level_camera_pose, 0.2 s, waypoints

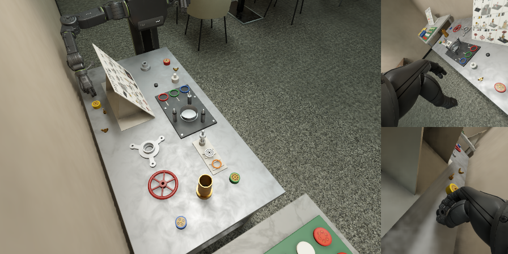R -575 898 924, 0 100 0, 47 0 -88, 15, tips 13 25 104, 20 53 106, 5 53 105, -8 35 48, -18 34 44. L -48 576 1267, 0 100 0, -30 0 95, 60, tips 12 -3 104, 20 -76 105, 5 -75 105, -9 -34 56, -18 -33 50. Base. Camera 916, 0 80 60, 100 0 0
R356725481500600500547500412015t500500500i500500500m500500500r500500500l500500500 L488644567500600500470500595060t500500500i500500500m500500500r500500500l500500500 B500500500

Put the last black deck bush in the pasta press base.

R356715481500600500548500412001t501513495i499493498m500494497r500501499 L488644567500600501470499595060l501500499 B500499500
